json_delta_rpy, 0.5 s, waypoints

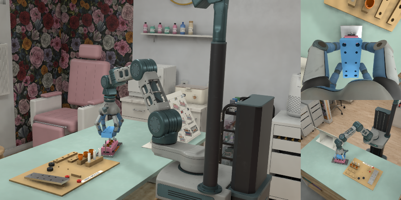R 628 -164 965, 0 1 -100, 92 -40 -1, 79, tips 0 -49 157, 49 0 157, 0 49 157, -49 0 157. Base. Camera -502 1385 1522, 49 -85 -20, -86 -50 3

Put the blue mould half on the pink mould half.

{"arm": {"position": {"x": 2.7, "y": -5.4, "z": -33.3}, "rotation": {"roll": -0.3, "pitch": -0.4, "yaw": 0.2}, "grip": 0.40, "thumb": {"thumb_x": 0.0, "thumb_y": 14.5, "thumb_z": -3.6}, "index": {"index_x": -21.7, "index_y": 0.0, "index_z": -5.7}, "middle": {"middle_x": 0.0, "middle_y": -21.6, "middle_z": -5.4}, "ring": {"ring_x": 21.7, "ring_y": 0.0, "ring_z": -5.7}}}
